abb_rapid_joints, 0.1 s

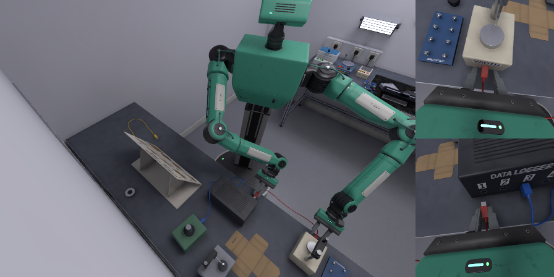R joints 65 -12 -119 81 -148 94 132, 494 125 886, 66 -25 -71, -36 -93 0, 15. L joints 74 64 -118 91 -137 11 43, 614 422 891, 58 -25 -77, -39 -92 0, 36. Torso joints 808. Base. Camera 1034 32 1879, -62 -22 -75, -34 94 1
T_ROB_R: MoveAbsJ [65.5,-11.8,-118.9,81.4,-147.8,94.2,132.3], vmax, fine, tool0;
T_ROB_R: g_MoveTo 14.9;
T_ROB_L: MoveAbsJ [73.5,64.2,-117.8,91.1,-136.7,10.9,43.2], vmax, fine, tool0;
T_ROB_L: g_MoveTo 35.9;
Set_torso [808.5];
Set_base [0.0,0.0,0.0];

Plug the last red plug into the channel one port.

T_ROB_R: MoveAbsJ [65.8,-11.4,-118.8,81.5,-147.8,93.9,132.0], vmax, fine, tool0;
T_ROB_R: g_MoveTo 0.2;
